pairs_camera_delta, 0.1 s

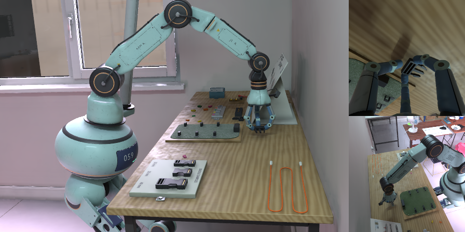R 329 40 1669, 5 97 24, -5 24 -97, 33, tips 0 -19 143, 26 9 145, -26 9 145. Base. Camera 482, -5 -97 -23

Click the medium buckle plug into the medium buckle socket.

position x=-18 y=-11 z=-23 rotation rx=-0.1 ry=-1.7 rz=-0.4 grip=-15 thumb thumb_x=+0 thumb_y=+1 thumb_z=+0 index index_x=-15 index_y=-3 index_z=-5 middle middle_x=+14 middle_y=-2 middle_z=-5
